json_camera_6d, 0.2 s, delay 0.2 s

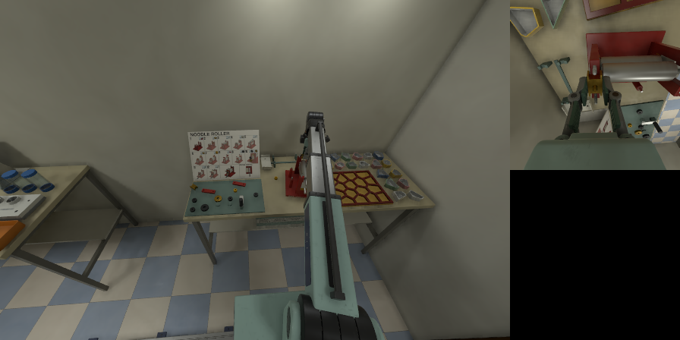R 294 -87 999, 0 72 69, -11 69 -72, 24. Base. Camera 791, 0 -72 -69
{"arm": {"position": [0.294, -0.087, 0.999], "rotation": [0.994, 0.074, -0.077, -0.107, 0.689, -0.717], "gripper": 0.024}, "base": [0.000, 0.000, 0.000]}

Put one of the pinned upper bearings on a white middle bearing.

{"arm": {"position": [0.295, -0.075, 1.009], "rotation": [0.994, 0.073, -0.078, -0.107, 0.689, -0.717], "gripper": 0.014}, "base": [0.000, 0.000, 0.000]}
